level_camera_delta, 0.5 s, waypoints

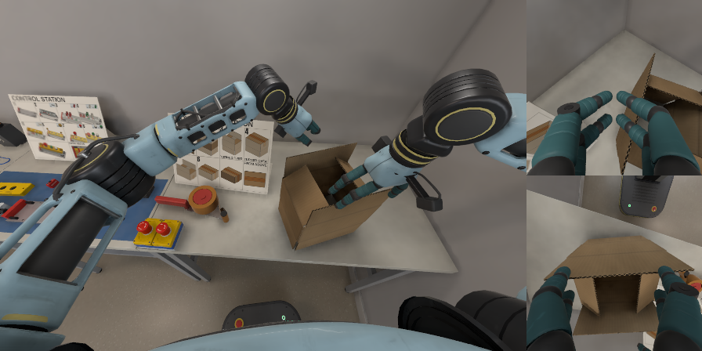R 227 329 227, -4 99 13, -97 -1 -22, 112, tips 19 -66 131, 19 66 131, -19 66 131, -19 -66 131. L 123 314 418, 53 75 40, 60 -1 -80, 4, tips 18 10 131, 19 -10 131, -19 -10 131, -19 10 131. Base. Head -6 50. Camera 1485, 0 77 64, 100 0 0

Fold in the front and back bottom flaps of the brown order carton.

R497501495502494499500t500500500i500500500m500501500r500500500 L500505503501499500499t500500500i500500500m500500500r500500500 B500500500
